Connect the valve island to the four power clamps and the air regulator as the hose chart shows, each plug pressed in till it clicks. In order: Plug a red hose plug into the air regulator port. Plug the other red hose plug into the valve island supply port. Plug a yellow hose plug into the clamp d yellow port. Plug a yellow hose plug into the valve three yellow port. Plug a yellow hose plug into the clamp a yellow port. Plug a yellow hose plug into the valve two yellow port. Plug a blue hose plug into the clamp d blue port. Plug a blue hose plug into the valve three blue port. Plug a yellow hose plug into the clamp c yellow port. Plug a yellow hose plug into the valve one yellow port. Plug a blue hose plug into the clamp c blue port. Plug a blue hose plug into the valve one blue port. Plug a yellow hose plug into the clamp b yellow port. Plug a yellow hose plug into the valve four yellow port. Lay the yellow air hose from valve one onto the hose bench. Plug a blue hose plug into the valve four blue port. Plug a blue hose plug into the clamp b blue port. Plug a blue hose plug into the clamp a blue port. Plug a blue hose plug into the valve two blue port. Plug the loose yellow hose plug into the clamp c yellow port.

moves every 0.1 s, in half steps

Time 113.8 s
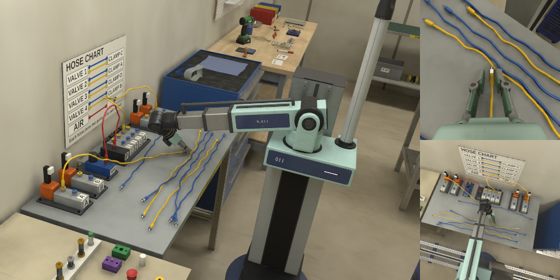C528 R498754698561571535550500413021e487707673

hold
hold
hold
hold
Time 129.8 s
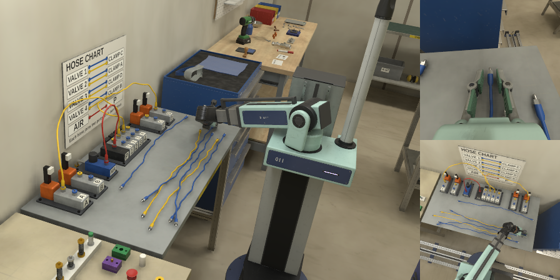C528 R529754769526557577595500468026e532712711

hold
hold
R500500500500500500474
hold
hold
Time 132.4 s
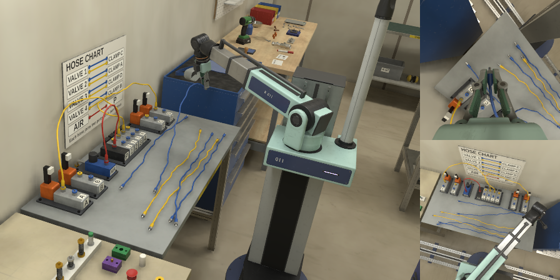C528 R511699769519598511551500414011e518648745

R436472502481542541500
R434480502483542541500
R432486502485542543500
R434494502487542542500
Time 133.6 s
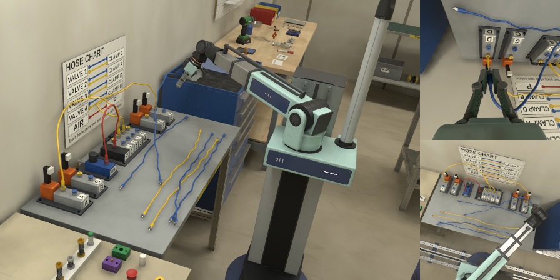C528 R479704770450586510481500402011e524657746

R454624508505522522500
R458630509504512512500
R458618511
R460592509
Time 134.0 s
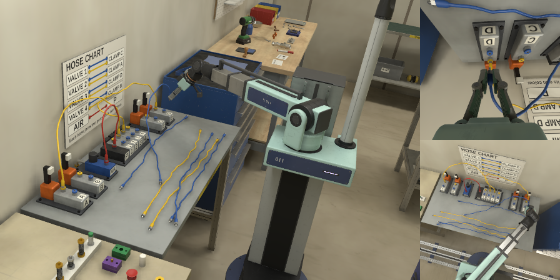C528 R472723772443580517471500404011e522677744

R464564509
R476538507
R486520504
hold
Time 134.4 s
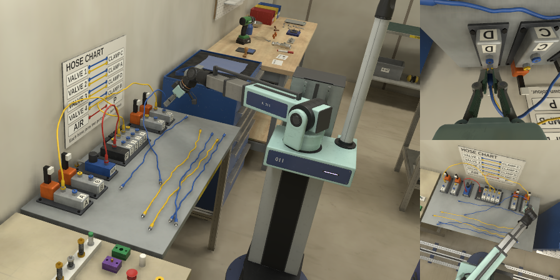C528 R467732773443580517471500404011e517684746

hold
R498500500
hold
hold
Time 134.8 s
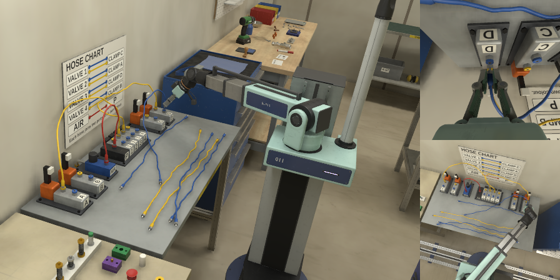C528 R466732773443580517471500404011e516684746

R500500500
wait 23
R500502500
R500504500
R500510500498500496500
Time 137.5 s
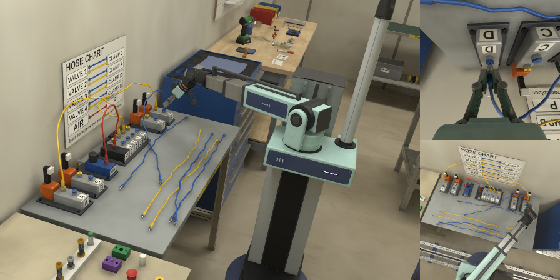C528 R466733773443580517471500404011e516685746

R500516500498500494500
R500520500498500492500
R500522502498500492500
R500522502
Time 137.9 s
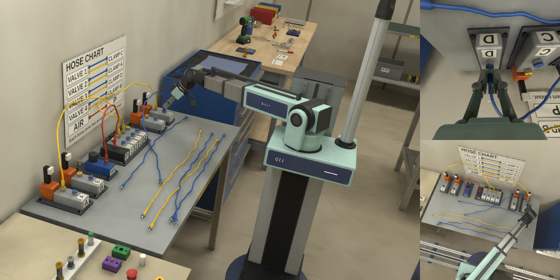C528 R466735773446583516471500404011e515686746

R500524500498500494500
R500528500
R500532500
R500532502498500494500
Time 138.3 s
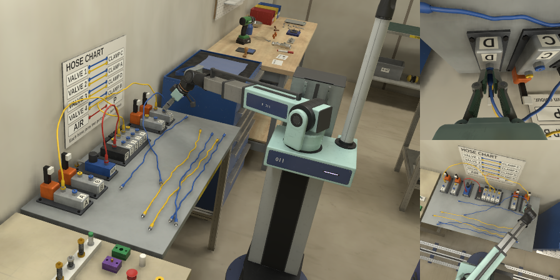C528 R466737773446583516471500404011e514688747

R500526502
R500526500500500496500
R500526500500500500500
R500526500500500502500
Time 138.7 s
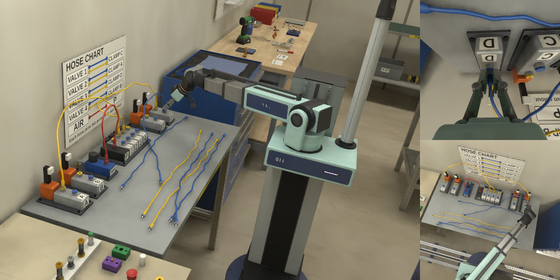C528 R466738773445581517471500404011e515689746

R500522500500500502500
R502516500500500500500
R502506500
R502500500500500498500
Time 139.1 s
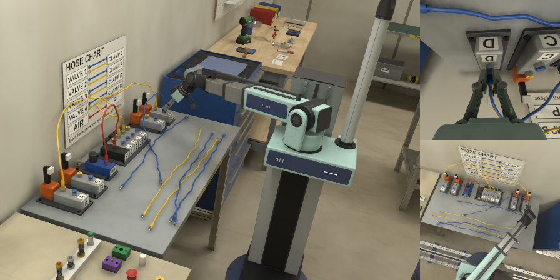C528 R466738773443580518471500404011e516690746

R502496500500500500500
R502494500
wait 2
R502494500500500500514
hold
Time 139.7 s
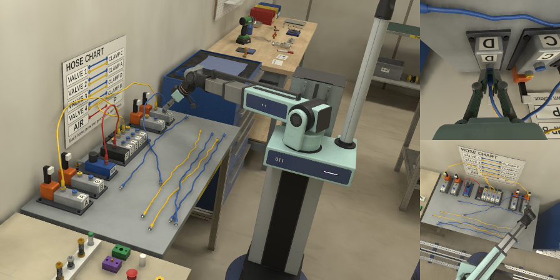C528 R466738773443581517471500404011e516689746

hold
hold
hold
hold
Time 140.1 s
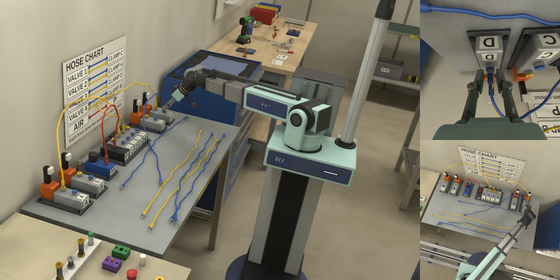C528 R467737773443580517471500404025e517688746

R502498500
R506492498
R518474493
R536448487498504496500
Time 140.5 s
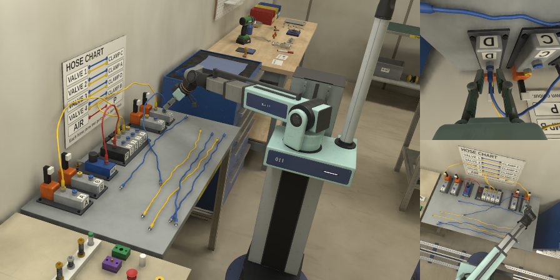C528 R468735773443580517471500404025e517687745

R555420478496508490500
R569398468493514480500
R574384451489520472500
R572380436485526464500
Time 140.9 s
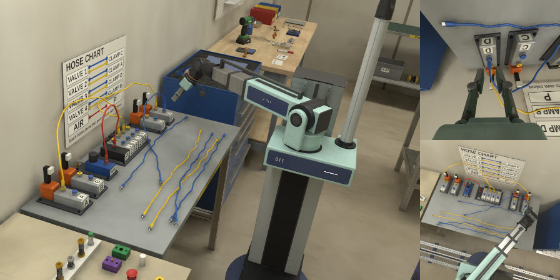C528 R479718767454587518463500407025e523672740

R563386418483530459500
R551396402479534457500
R538410387477534457500
R528426373473534457500
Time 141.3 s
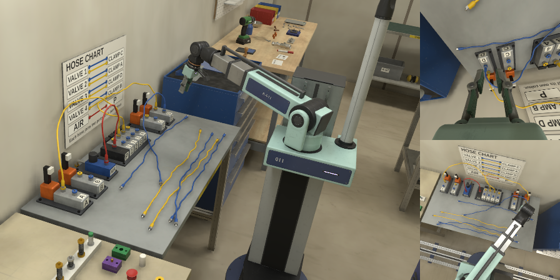C528 R488701750479597513447500415025e520652729

R519442359473534459500
R513456349473536463500
R509472342475536471500
R509486338479534479500
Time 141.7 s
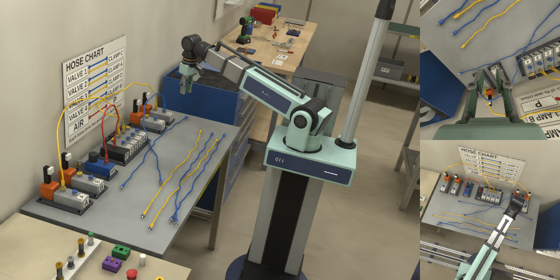C528 R490694726499600501431500428025e511643715

R507500336481534485500
R507512336481534485500
R507524336479534485500
R507534338473534481500
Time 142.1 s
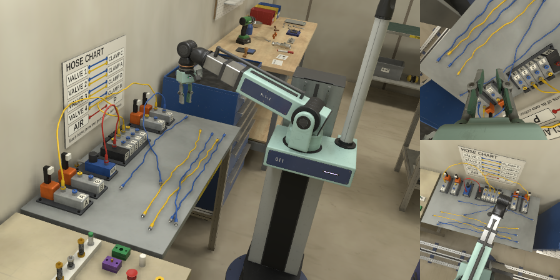C528 R491696699507599491418500443025e509644697

R507544342465534479500
R507552350459534479500
R507564362455534479500
R510572374453534480500
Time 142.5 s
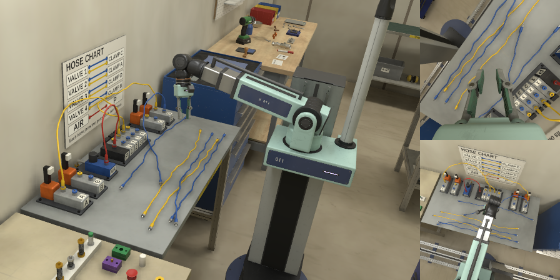C528 R492705675514593467408500460025e508653686

R510582392451532482500
R509588410447530482500
R508592428445526484500
R506594448443520486500
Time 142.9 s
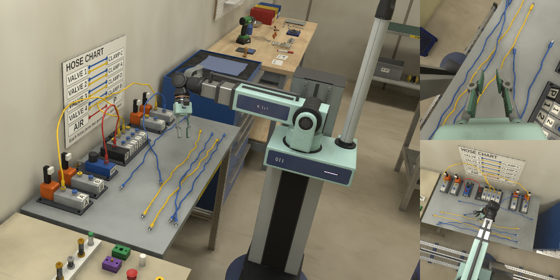C528 R494719660516578440403501475025e508671685

R505596462448516488500
R503598476454512492500
R503590484466508493500
R502576492478506497500
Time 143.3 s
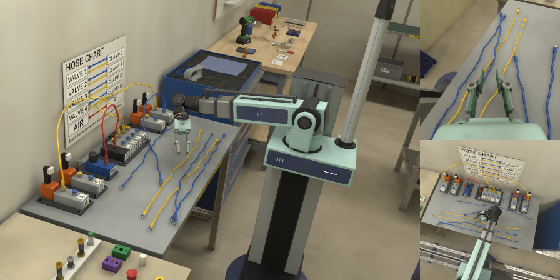C528 R495735656515560421402500481025e509694691

R502554496
R500534498
hold
R500508500
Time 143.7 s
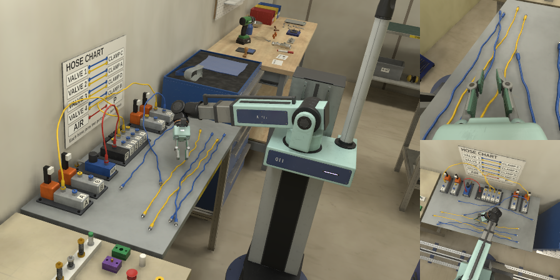C528 R495740655514557419402500482025e509701692

hold
hold
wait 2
R496498494500500500492
R488498486
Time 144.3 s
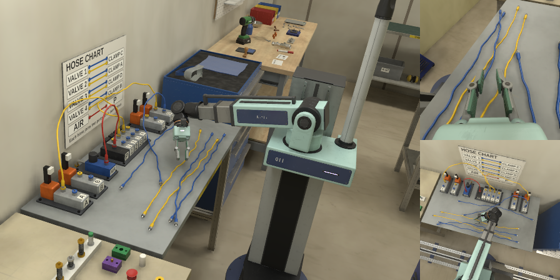C528 R495740655514558420402500482025e509702692

R475496469
R462494451
R452494440500502500500
R448494434
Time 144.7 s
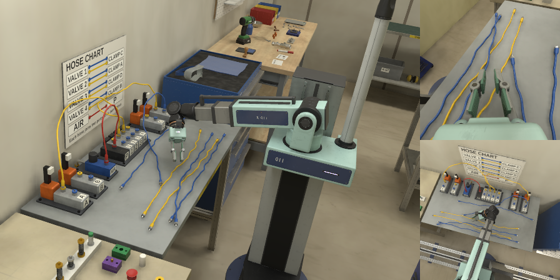C528 R490740649515558420402500482017e504701686

R448498432
R448500432498502500500
R450508430
R452516434
